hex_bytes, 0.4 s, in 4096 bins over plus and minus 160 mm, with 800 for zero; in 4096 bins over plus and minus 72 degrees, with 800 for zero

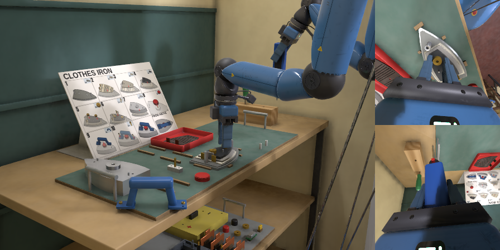R 340 138 1528, -45 86 22, -44 0 -90, 46. L 118 370 1189, 0 100 0, 21 0 -98, 27. Base. Camera 427, 0 26 97, 100 -1 0

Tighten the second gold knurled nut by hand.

8008008008008008009D97FD7FA8097FF7FD48DFF0800800800
